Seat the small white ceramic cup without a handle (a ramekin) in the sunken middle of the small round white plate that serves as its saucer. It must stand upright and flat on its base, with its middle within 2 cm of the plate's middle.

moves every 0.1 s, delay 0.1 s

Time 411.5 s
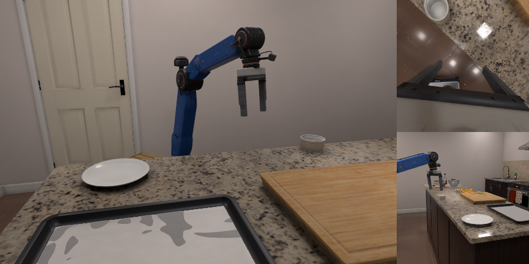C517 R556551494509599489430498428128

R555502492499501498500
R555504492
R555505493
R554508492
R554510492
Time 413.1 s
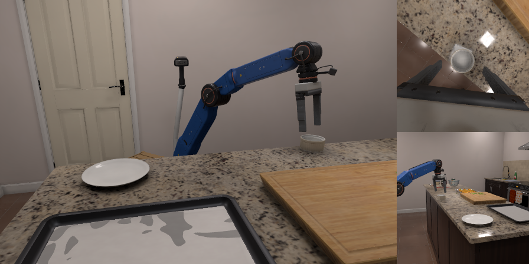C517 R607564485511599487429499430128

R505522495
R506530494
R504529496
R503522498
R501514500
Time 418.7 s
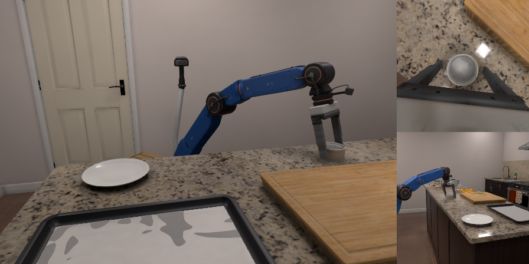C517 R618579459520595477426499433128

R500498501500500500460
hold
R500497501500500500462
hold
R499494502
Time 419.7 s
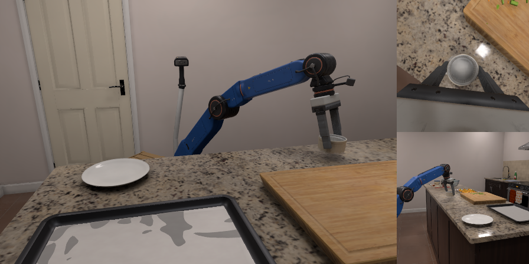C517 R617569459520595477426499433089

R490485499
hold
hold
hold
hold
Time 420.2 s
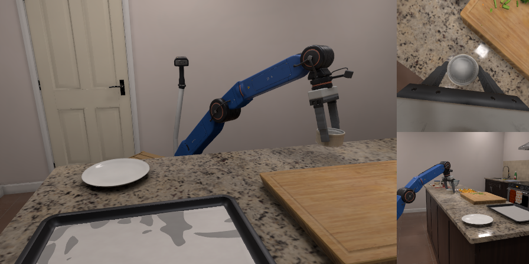C517 R614566458520595477426500433089

R483497499499502500500
R466497495499504500500
R451493493499506499500
R446497492500507500500
R441495492500507500500
R441496491500508501500
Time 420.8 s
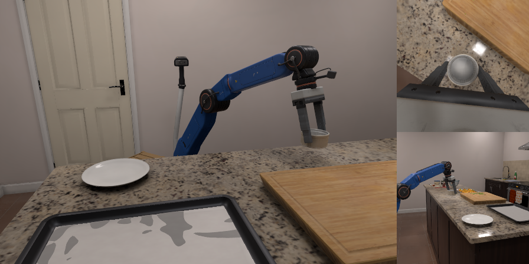C517 R593565454518595475420500440089

R441496491500508501500
R442497491500509501500
R442496491500509500500
R442496491499510500500
R441496491499510501500
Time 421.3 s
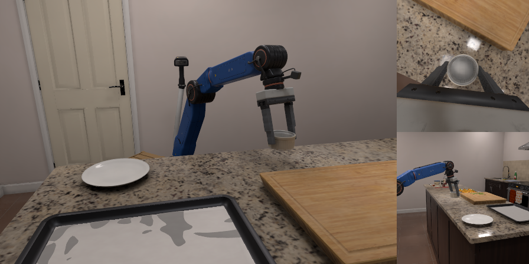C517 R566565449515595473413500452089

R442496491500510501500
R442496491500510501500
R442496491500511501500
R441496492500511501500
R441497491500510501500
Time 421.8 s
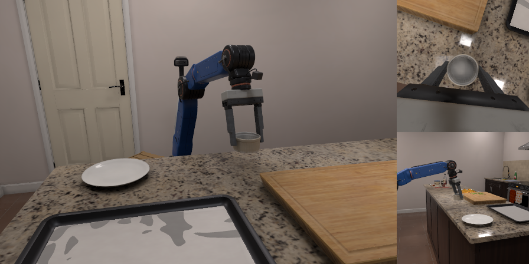C517 R532565443509595471404500471089

R441497491499510501500
R442496491499511500500
R442495492500511500500
R442496491500510501500
R442497491500509501500
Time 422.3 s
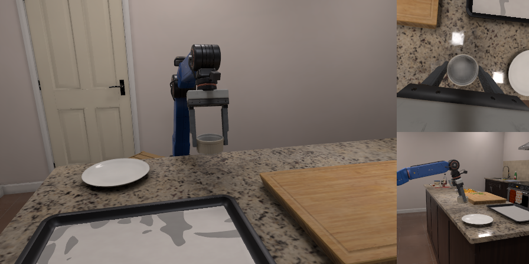C517 R501564437503595470401500489089

R442497491499509501500
R441497491499509501500
R442496491500509501500
R442497491500508500500
R442498491500507500500
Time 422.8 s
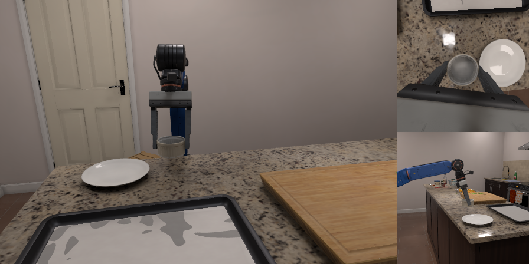C517 R474564432498595469400499503089

R442499492499507501500
R443501492499506501500
R447502492500504501500
R454503493500503501500
R468502495
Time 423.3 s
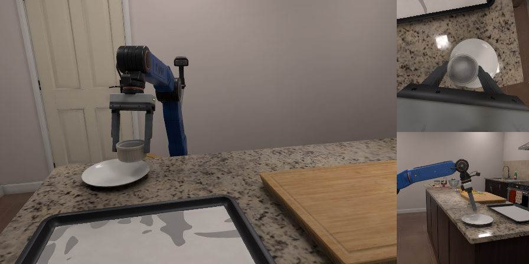C517 R444566427495595469401500514089

R481498499
R492498500
R497498501500500500500
hold
hold
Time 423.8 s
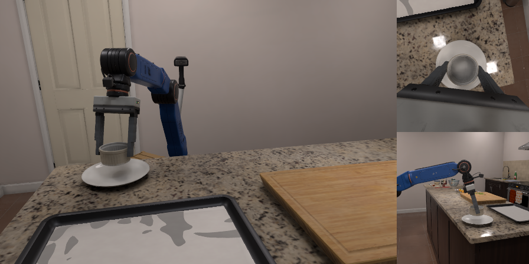C517 R434567425494595469401499516089

hold
R500497501
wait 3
R501507499
R501517496
R501521496
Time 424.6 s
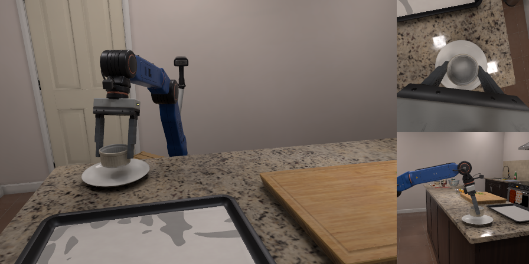C517 R435570425494595470401499516089

R500516498
R500511500
R500507501
hold
hold
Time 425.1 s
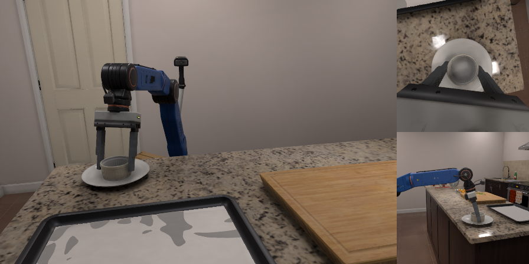C517 R435578423494595469401499516089

R499498501
hold
R499499501500500500516
hold
hold
hold
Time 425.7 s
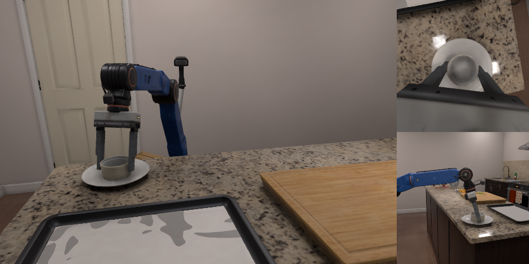C517 R435578423495595469401499515089

hold
hold
R500495502500500500523
R501484506
R502471510
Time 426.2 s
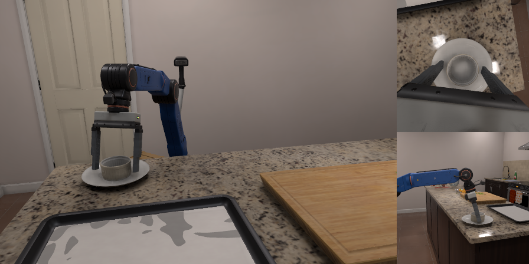C517 R435577423494595470401499516128

R502457514
R502450516
R502455515
R502467511
R501483506500500500500
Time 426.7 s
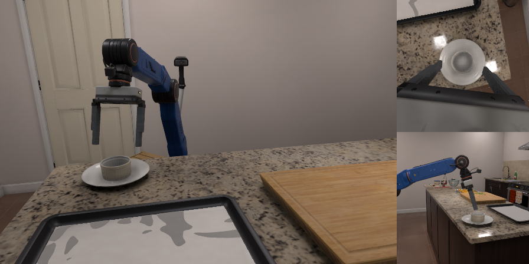C517 R436558430494595469401499516128

R500493503
hold
hold
hold
hold
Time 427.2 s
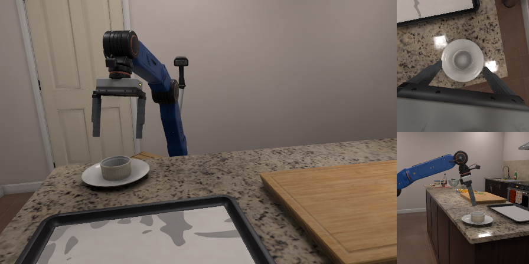C517 R436554431494595470401499516128

hold
hold
hold
hold
hold
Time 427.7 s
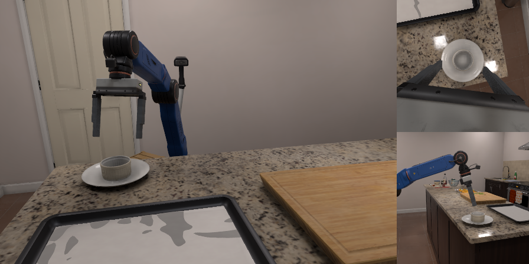C517 R436554431494595470401499516128

done
